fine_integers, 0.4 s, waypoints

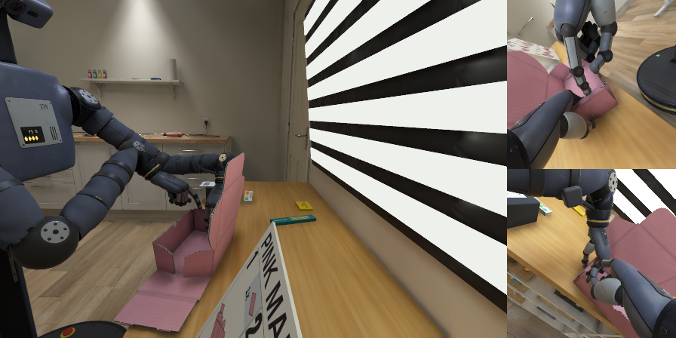R 427 102 81, 6 3 -100, 99 8 6, 0, tips 33 78 94, 27 110 121, 5 40 64, -10 37 59, -22 38 54. L 533 132 20, 0 0 -100, 20 98 0, 10, tips 16 -53 120, 20 -79 128, 5 -77 123, -12 -87 122, -27 -88 109. Base. Camera 653 -605 376, 1 98 -22, 100 -1 2
42712,10215,8074,21095,22914,971,0,3293,7766,9409,2697,11033,12116,523,3977,6373,-1004,3710,5917,-2210,3754,5441,53271,13169,1999,-3081,-31236,-15,999,1615,-5292,11967,2044,-7859,12833,455,-7723,12293,-1229,-8688,12183,-2750,-8832,10917,0,0,0

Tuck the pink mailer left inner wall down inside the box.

42642,10056,6655,21251,23190,-11,0,3310,7838,9489,2909,9634,12515,525,3979,6363,-974,3711,5947,-2184,3765,5486,53356,12968,1890,-3098,-31213,17,0,1912,-7996,10773,2044,-6468,12317,452,-5890,11892,-1225,-7836,12132,-2749,-8530,11018,-1,0,-2
